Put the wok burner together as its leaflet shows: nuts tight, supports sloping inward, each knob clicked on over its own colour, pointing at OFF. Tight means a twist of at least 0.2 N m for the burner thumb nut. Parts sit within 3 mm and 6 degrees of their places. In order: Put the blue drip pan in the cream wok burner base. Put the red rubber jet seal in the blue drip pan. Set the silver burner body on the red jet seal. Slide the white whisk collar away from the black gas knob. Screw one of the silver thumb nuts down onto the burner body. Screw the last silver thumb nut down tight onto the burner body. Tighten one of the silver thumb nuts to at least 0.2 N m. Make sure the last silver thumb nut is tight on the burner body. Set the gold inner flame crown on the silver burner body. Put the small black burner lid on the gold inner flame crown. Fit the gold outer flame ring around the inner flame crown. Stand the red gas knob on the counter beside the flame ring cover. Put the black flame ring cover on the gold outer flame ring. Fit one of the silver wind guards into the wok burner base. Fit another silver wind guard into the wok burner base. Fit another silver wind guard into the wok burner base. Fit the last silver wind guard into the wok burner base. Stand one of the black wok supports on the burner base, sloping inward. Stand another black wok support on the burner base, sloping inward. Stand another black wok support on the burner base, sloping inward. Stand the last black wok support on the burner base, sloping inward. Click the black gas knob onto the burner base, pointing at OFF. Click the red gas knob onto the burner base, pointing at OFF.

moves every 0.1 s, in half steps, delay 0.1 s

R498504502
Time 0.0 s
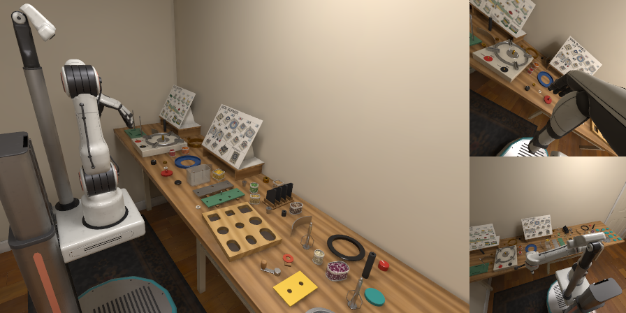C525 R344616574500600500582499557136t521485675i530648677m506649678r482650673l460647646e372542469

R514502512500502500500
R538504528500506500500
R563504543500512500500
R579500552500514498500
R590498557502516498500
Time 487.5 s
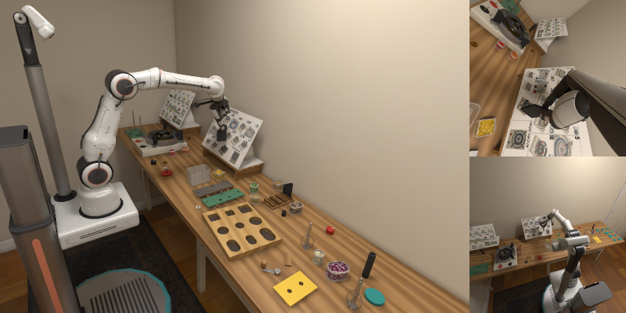C525 R483617600533593514470496595000t522554676i524577679m509564589r486560580l469559572e389549503

R418504572501464504500
R418504572501464504500
R417504570500462502500
R417506570498462502500
R417504570498464502500
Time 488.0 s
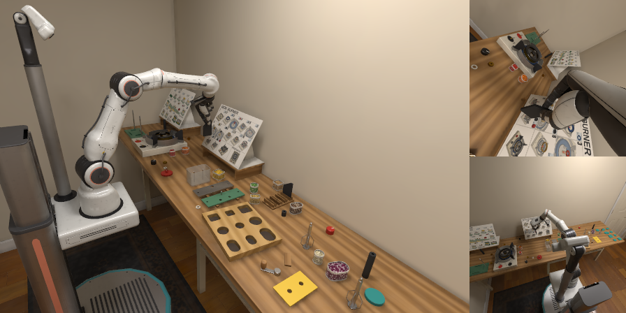C525 R461617619525594524439496579000t522554676i524577679m509564589r486561579l469559572e391552512

R415502571501462504500
R419502568501462504500
R421504570500464502500
R420506572500464502500
R420504572500464502500
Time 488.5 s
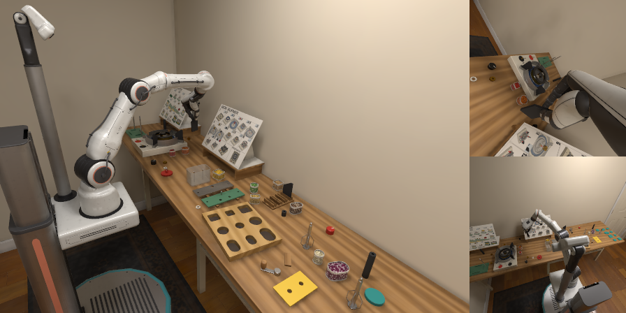C525 R438618638515594531416495554000t522554676i524577679m509564589r486561579l469559572e393560525

R421502570500464502500
R419500568500464502500
R430500560500470502500
R446500547500478502500
R467500529502486502500
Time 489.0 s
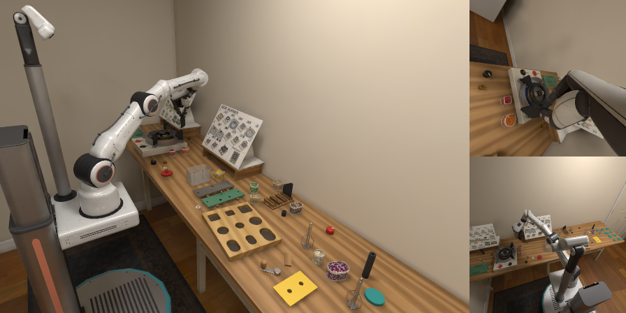C525 R418618656503594533403495525000t522554676i524577679m509564589r486561579l469559572e396577545

hold
R497498505t504517495
R499498504500500500500
hold
R498500502
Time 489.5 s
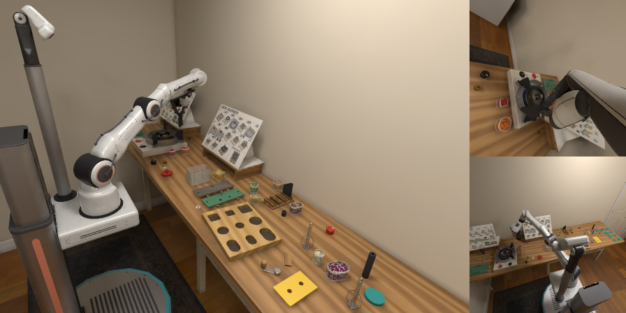C525 R415618658502594534402494520000t522554676i524577679m509564589r486561579l469559572e397584550

B500503500
B502511500
B504524500
B505538500
B506551502
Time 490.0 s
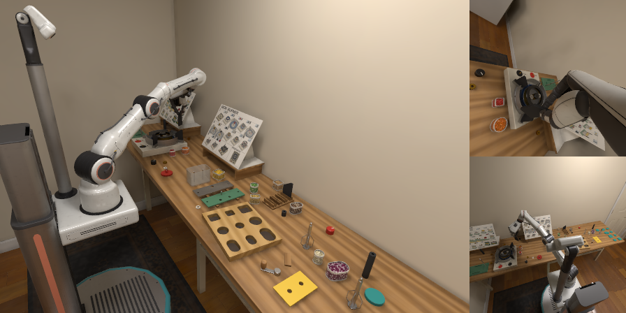C525 R411618667502594534402494521000t522554676i524577679m509564589r486561579l469559572e394583556

B508557503
B509557501
B510559501
B510560501
B509559501
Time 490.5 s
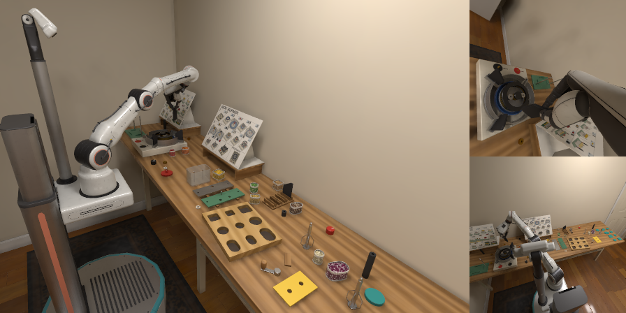C525 R398618694501594534402494520000t523554676i524577679m509564589r486561579l469559572e382582579

B508555501
B507550501
B506541501
B505531501
B503519500
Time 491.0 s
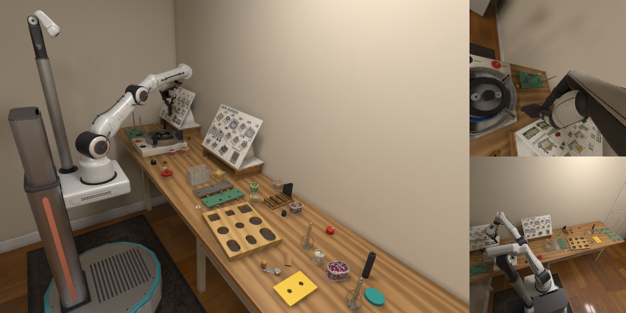C525 R384618719501594534402494520000t523554676i524577679m509564589r486561579l469559572e368582606

B501508500
hold
hold
hold
hold
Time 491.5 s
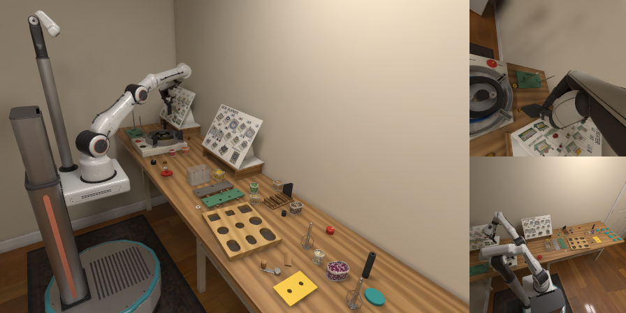C525 R383618721501594534402494520000t523554676i524577679m509564589r486561579l469559572e366582610

hold
hold
R499504494
R497524493t504524491i504474489m500500501
R496548491t504529488i505470486
R498572488t505530488i506469486
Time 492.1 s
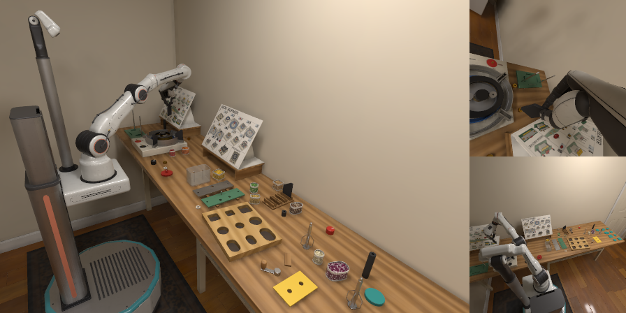C525 R383620721501594534402494520000t522554676i523577678m509564589r486561579l469559572e366580609

R500580488
R500568488502500500500m500500499
R499546492
R499522494
hold
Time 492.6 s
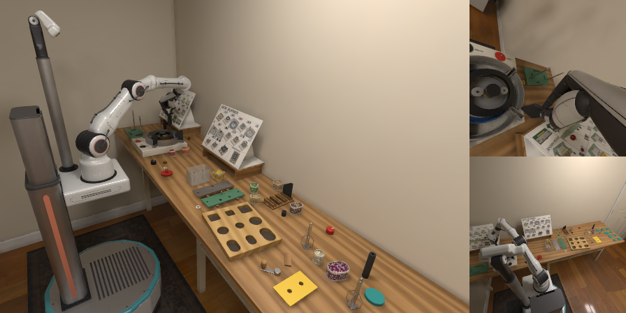C525 R383638720501594535402494520000t522554676i523577678m509564589r486561579l469559572e364575606

hold
hold
hold
R499498494
R501498492
hold
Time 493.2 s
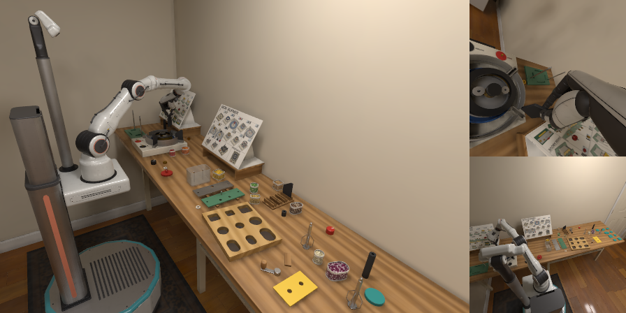C525 R382639719501594535402494520000t522554676i523577678m509564589r486561579l469559572e364575606

hold
hold
hold
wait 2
R497512496502496502500
R495528497507494503500
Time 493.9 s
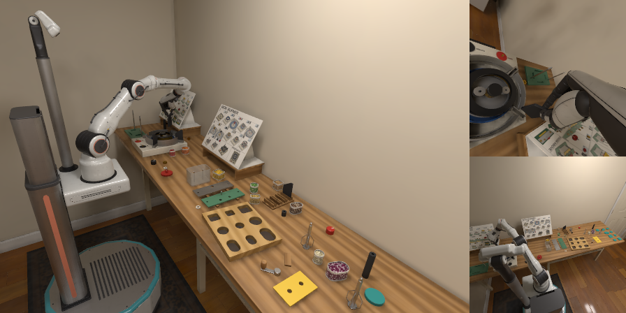C525 R383639719501594535402494519000t522554676i523577678m509564589r486561579l469559572e364575606

R497536496
R497532496502500502500
R497532496t504530488
R497530496
R499516496
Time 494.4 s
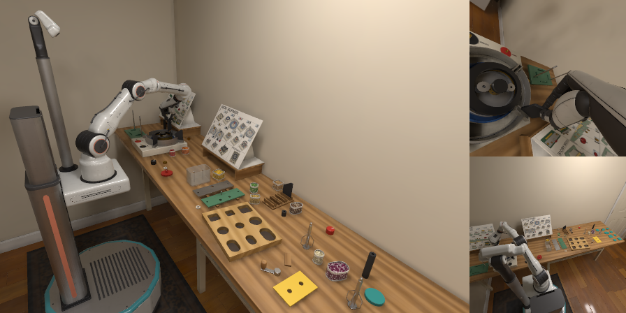C525 R382649719499593537402492517000t522554676i523577678m509564589r486561579l469559572e365576606

hold
hold
R499498496
hold
R499504496
R499508496
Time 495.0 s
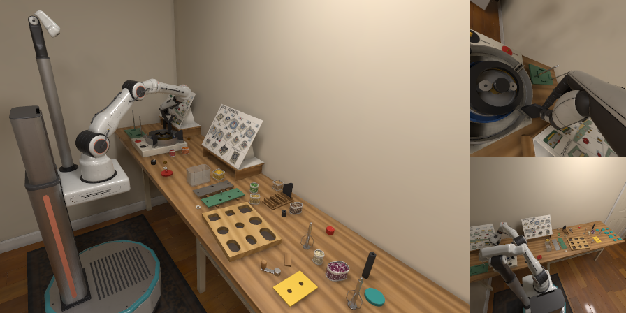C525 R382650719499593537402492517000t522554676i523577678m509564589r486561579l469559572e365576606

R499510496
R497510496
R497510494
R497510494
R499510496
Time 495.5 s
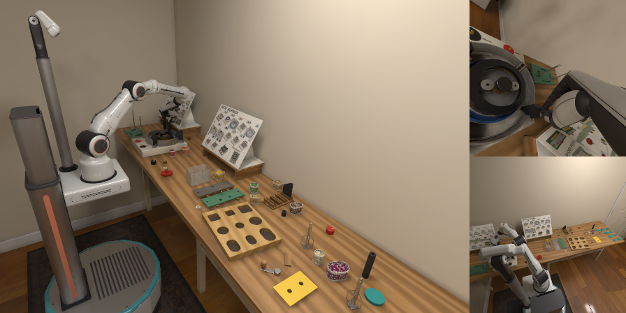C525 R382653719499593537402492517000t522554676i523577678m509564589r486561579l469559572e365576606

R500510498
R499510496
R499508496
R499508496
R499510496
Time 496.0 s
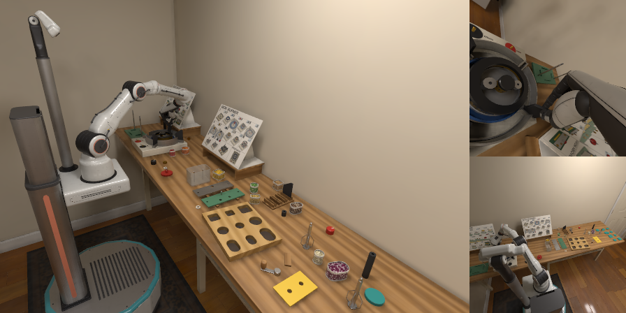C525 R382656719499593537402492517000t522554676i523577678m509564589r486561579l469559572e365577607

R499508496
hold
R499498496
hold
hold
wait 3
